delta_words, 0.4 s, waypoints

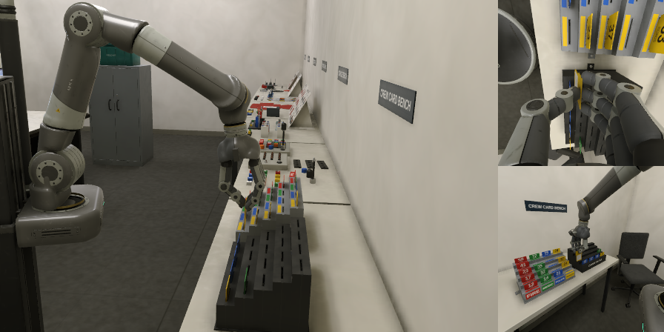R 2 393 1132, 16 99 -2, 98 -16 -8, 0, tips 0 -12 175, 30 8 177, 0 9 177, -30 9 177. Base. Camera 567, 1 26 97, 100 -2 0

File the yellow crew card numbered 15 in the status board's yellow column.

R left 4 down 16 away 88 tipright 2t500509496i500497498m500496498r500497499 B500500500
